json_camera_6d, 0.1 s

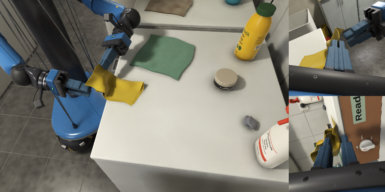R -200 -20 682, 97 23 0, -13 52 85, 22. L -138 -107 677, -38 85 -36, -76 -7 65, 2. Camera 554, -5 -57 -82
{"right": {"position": [-0.200, -0.020, 0.682], "rotation": [-0.198, 0.823, -0.533, -0.126, 0.518, 0.846], "gripper": 0.022}, "left": {"position": [-0.138, -0.107, 0.677], "rotation": [-0.527, -0.519, -0.673, -0.758, -0.070, 0.648], "gripper": 0.002}}

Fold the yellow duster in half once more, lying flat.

{"right": {"position": [-0.184, -0.019, 0.674], "rotation": [-0.197, 0.823, -0.532, -0.130, 0.516, 0.846], "gripper": 0.022}, "left": {"position": [-0.137, -0.107, 0.677], "rotation": [-0.527, -0.519, -0.673, -0.758, -0.071, 0.649], "gripper": 0.000}}
